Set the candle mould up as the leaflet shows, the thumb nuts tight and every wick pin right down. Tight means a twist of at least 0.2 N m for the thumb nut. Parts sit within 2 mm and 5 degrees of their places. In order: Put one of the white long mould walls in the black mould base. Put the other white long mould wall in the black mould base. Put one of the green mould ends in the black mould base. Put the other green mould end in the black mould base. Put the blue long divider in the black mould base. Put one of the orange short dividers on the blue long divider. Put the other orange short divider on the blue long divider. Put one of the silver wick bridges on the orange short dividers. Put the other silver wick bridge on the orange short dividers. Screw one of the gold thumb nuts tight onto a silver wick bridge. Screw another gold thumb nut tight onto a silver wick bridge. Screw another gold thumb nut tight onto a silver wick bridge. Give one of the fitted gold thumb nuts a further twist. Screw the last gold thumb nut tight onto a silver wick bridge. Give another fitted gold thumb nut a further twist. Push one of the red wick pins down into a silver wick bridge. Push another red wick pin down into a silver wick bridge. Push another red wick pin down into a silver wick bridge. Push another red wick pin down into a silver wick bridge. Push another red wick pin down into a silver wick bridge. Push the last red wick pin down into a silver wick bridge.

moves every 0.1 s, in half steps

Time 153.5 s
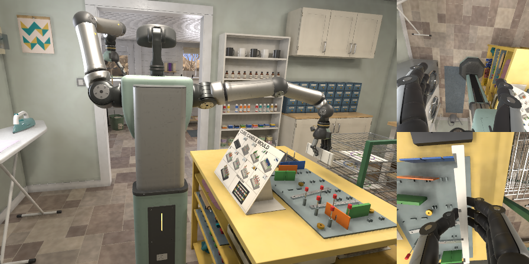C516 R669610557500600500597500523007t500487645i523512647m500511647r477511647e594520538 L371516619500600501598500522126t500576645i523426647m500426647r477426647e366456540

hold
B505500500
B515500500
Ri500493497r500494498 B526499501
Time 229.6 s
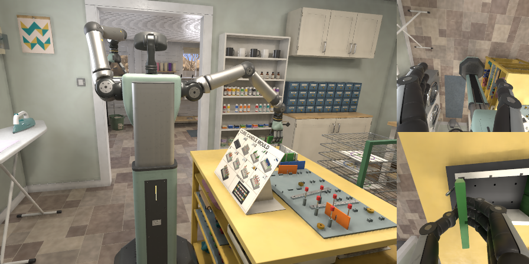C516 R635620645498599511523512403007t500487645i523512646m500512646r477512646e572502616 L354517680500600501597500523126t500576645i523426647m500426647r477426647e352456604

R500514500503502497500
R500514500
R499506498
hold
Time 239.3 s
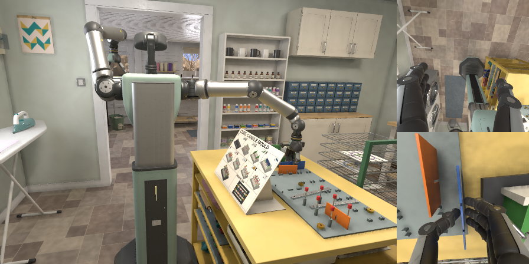C516 R645636580499600501479499598006t500487645i523511646m500510646r477511646e576527577 L354517680500600501597500523126t500576645i523426647m500426647r477426647e352456604

Rt500504500i500496500m500495500r500496500
Rt500504500i500496500m500495500r500496500
Rt500502500i500496500m500495500r500496500
Rt500499500i500498500m500501500r500496500
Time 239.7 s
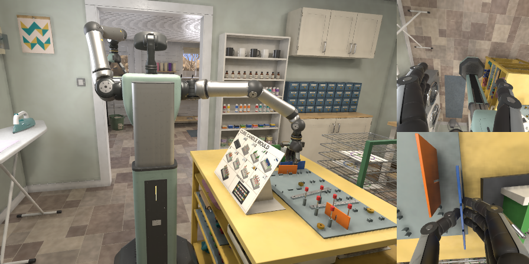C516 R645635580499600501479499598001t500488645i523508647m500507647r477508647e576527577 L354517680500600501597500523126t500576645i523426647m500426647r477426647e352456604

Rt500503499i500499500m500498499r500500499
Rt500507497i500498499m500497498r500499499
Rt500512495i500496498m500494497r500498498
Rr500496499
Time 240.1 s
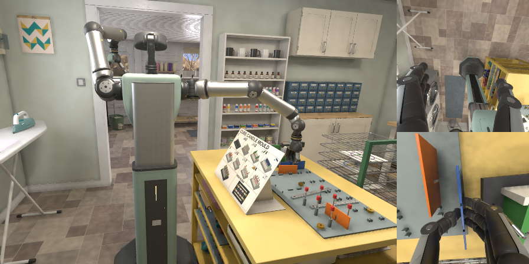C516 R645636580499600501479499598000t500490645i523507647m500507647r477508646e576527577 L354517680500600501597500523126t500576645i523426647m500426647r477426647e352456604

Ri500495498m500494498
R499496498r500495498
R499482498
R497468497
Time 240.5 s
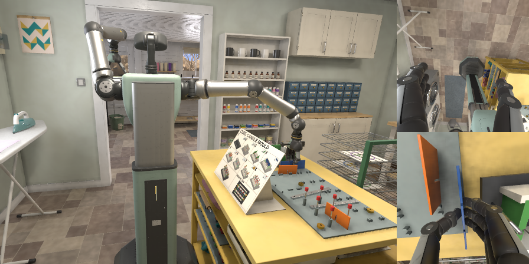C516 R645633581499600501479499598000t500490645i523507646m500507647r477507646e576526577 L355517680500600501597500523126t500576645i523426647m500426647r477426647e352456604

R497452497
R497444497
R497450499
R499464496
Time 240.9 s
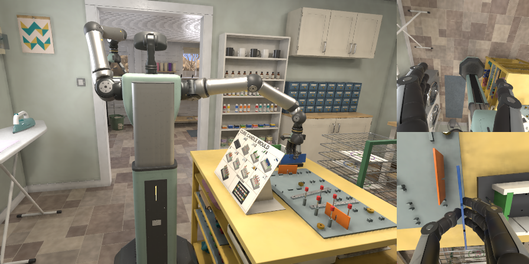C516 R645623580500600501479499598000t500490645i523507646m500507647r477507646e574519575 L354517680500600501597500523126t500576645i523426647m500426647r477426647e352456604

R499480498
hold
hold
hold
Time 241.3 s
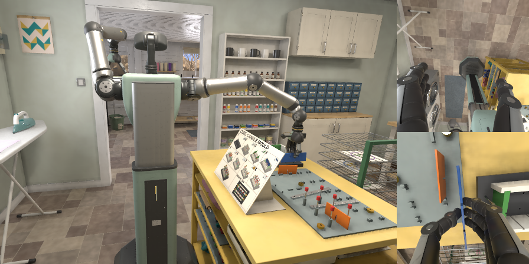C516 R645622580499600501479499598000t500490645i523507646m500507647r477507646e574517575 L355517680500600501597500523126t500576645i523426647m500426647r477426647e352456604

R497474499500498500500
R497450503500494500500
R497440514500482500500
R494444530498468501500
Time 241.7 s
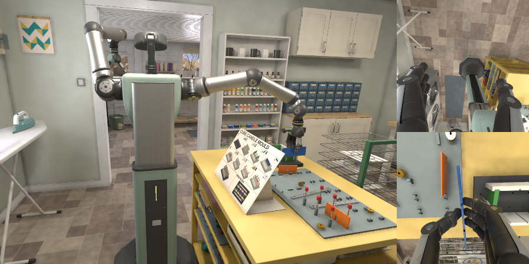C516 R645612583500600501470499595000t500490645i523507646m500507647r477507646e573511576 L354517680500600501597500523126t500576645i523426647m500426647r477426647e352456604

R495456551499448503500
R496468570499430503500
R493486581499418503500
R493494586499412503500
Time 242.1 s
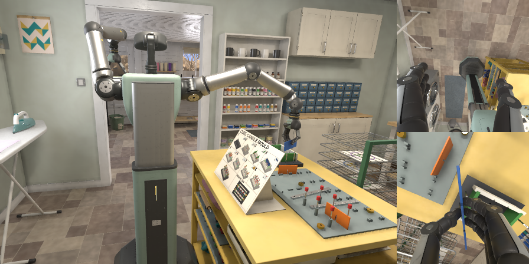C516 R644607599498600499425499566000t500490645i523507646m500507647r477507646e573504585 L354517680500600501597500523126t500576645i523426647m500426647r477426647e352456604

R492498590499408504500
R493498586499410504500
R493502579499416504500
R494506570499426504500
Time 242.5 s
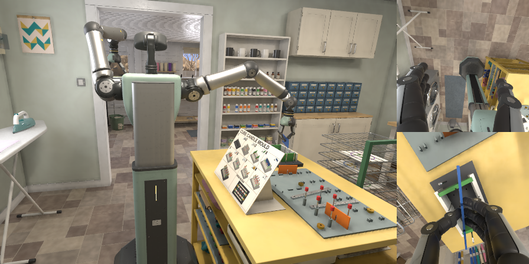C516 R643607617496600496400497507000t500490645i523507646m500507647r477507646e573502600 L354517680500600501597500523126t500576645i523426647m500426647r477426647e352456604

R495518555501442504500
R495528540501456504500
R497532522503474501500
R499530509502490499500
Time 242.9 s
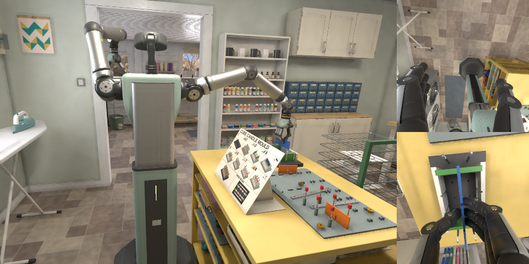C516 R643614625495600496402495479000t500490645i523507646m500507647r477507646e574505608 L354517680500600501597500523126t500576645i523426647m500426647r477426647e352456604

R498518501
hold
hold
hold
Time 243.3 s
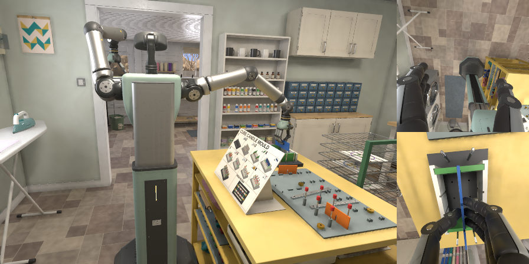C516 R642616625496600496402495479000t500490645i523507646m500507647r477507646e575507608 L354517680500600501597500523126t500576645i523426647m500426647r477426647e352456604

R497496497500498500500
hold
R499498498
hold
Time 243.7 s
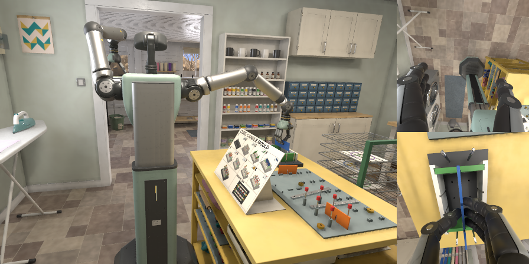C516 R642616625496600496403495478000t500490645i523507646m500507647r477507646e575507608 L354517680500600501597500523126t500576645i523426647m500426647r477426647e352456604

hold
R497498497501500502500
R495500498499500504500
R495502498499500504500
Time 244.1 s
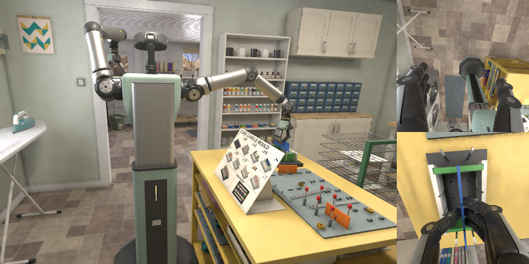C516 R642616625494600495403493478000t500490645i523507646m500507647r477507646e575508609 L354517680500600501597500523126t500576645i523426647m500426647r477426647e352456604

R497502499499500504500
hold
hold
hold
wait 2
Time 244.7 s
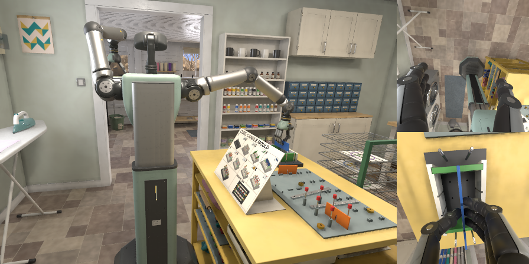C516 R642616625492600495403491478000t500490645i523507646m500507647r477507646e575509610 L354517680500600501597500523126t500576645i523426647m500426647r477426647e352456604

hold
R497500497503500501500
R497504497
R497504499
R497504499
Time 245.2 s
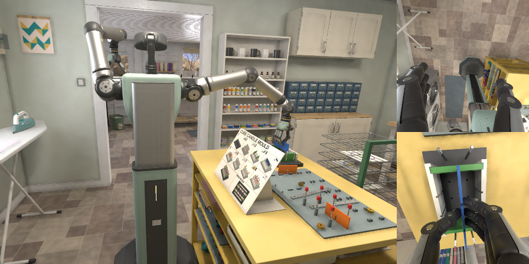C516 R642617625491600496403491478000t500490645i523507646m500507647r477507646e576510609 L354517680500600501597500523126t500576645i523426647m500426647r477426647e352456604

hold
R499500498
R499500498
R497500499
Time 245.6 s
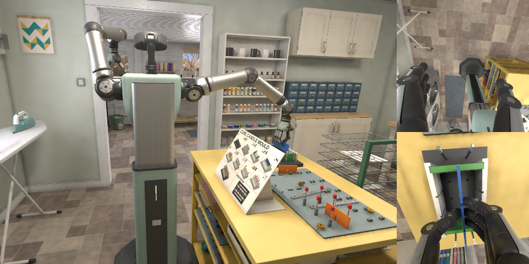C516 R642618626491600496403491478000t500490645i523507646m500507647r477507646e576510609 L354517680500600501597500523126t500576645i523426647m500426647r477426647e352456604

R496500501
hold
R497500499503500501500
hold
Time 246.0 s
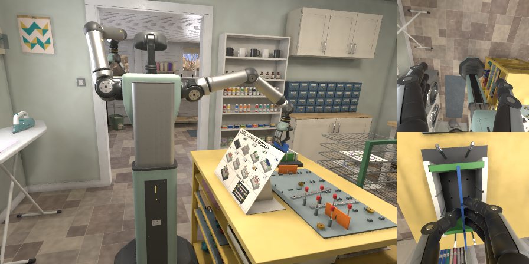C516 R641618626491600497403491478000t500490645i523507646m500507647r477507646e576510609 L354517680500600501597500523126t500576645i523426647m500426647r477426647e352456604

R499500496
R499500496502500499500
R499502496t500509496i500494497m500493497
R499502496504500501500
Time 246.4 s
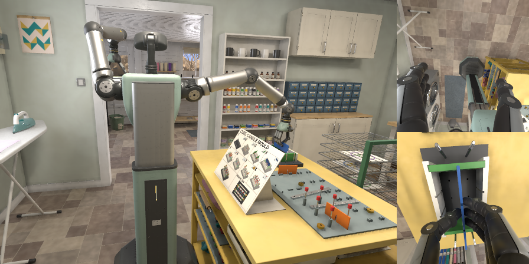C516 R642619626491600498403491478000t500490645i523507646m500507647r477507646e576511608 L354517680500600501597500523126t500576645i523426647m500426647r477426647e352456604

R499502496
hold
hold
hold
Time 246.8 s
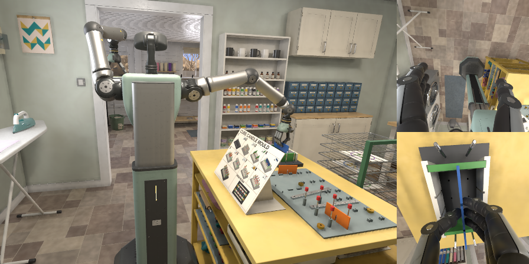C516 R642620626491600500403491478000t500490645i523507646m500507647r477507646e576511608 L354517680500600501597500523126t500576645i523426647m500426647r477426647e352456604

R497512499
R497528497
R497538497
R499538496
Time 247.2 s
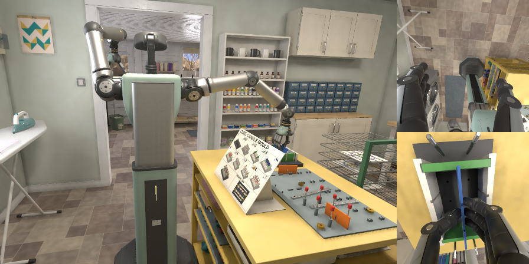C516 R641626626490600500403491478000t500490645i523507646m500507647r477507646e577515608 L354517680500600501597500523126t500576645i523426647m500426647r477426647e352456604

R499532498
R499524498
R497516499
R499510496
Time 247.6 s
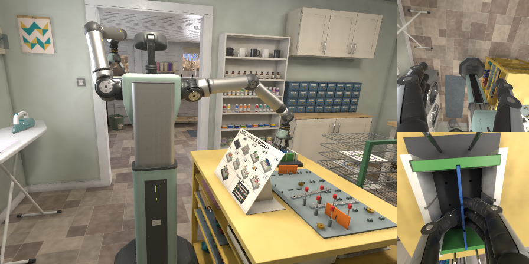C516 R642632626491600499403491478000t500490645i523507646m500507647r477507646e578519609 L354517680500600501597500523126t500576645i523426647m500426647r477426647e352456604

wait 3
Rt500507498i500496499m500495498r500497499
Rt500502499i500499499m500498499r500499499
Rt500499500i500501500m500501500r500501500
hold
Rt500499500i500501500m500501500r500501500
Rt500499500i500501500m500501500r500501500
Rt500497500i500503500m500503500r500503500
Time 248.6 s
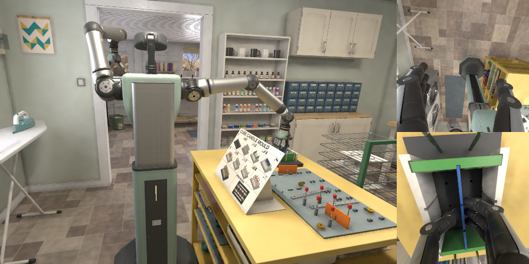C516 R642632625491600499403491478003t500488645i523509646m500509647r477509646e578520609 L354517680500600501597500523126t500576645i523426647m500426647r477426647e352456604

Rt500493500i500507500m500508500r500507500
Ri500507500
Rt500496500
hold
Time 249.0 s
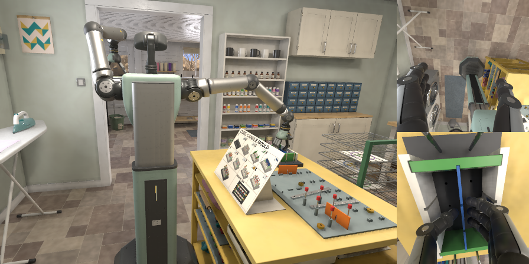C516 R642632625491600499403491478016t500482645i523516646m500516647r477516646e578520609 L354517680500600501597500523126t500576645i523426647m500426647r477426647e352456604

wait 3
R499496498
R499478498
R497454497
R497436497
